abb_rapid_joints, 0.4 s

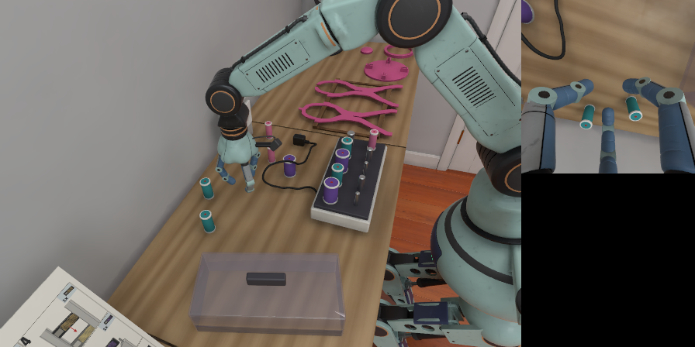R joints -13 25 86 -3 58 -62, 515 114 127, -1 -1 -100, 24 97 -1, 43, tips 0 -29 146, 26 15 146, -26 15 147. Torso joints 155. Base. Camera 193 627 716, 34 -64 -69, -92 -39 -9
MoveAbsJ [-12.6,25.4,85.6,-3.3,58.4,-61.9], vmax, fine, tool0;
g_MoveTo 43.0;
Set_thumb [0.0,-29.4,146.2];
Set_index [25.7,14.5,146.4];
Set_middle [-25.6,14.8,147.0];
Set_torso [155.0];
Set_base [0.0,0.0,0.0];

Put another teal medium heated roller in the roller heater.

MoveAbsJ [-17.2,37.8,67.0,-3.5,64.4,-58.7], vmax, fine, tool0;
g_MoveTo 43.5;
Set_index [25.8,14.5,146.4];
Set_middle [-25.5,14.8,147.0];
Set_base [0.0,0.1,0.0];
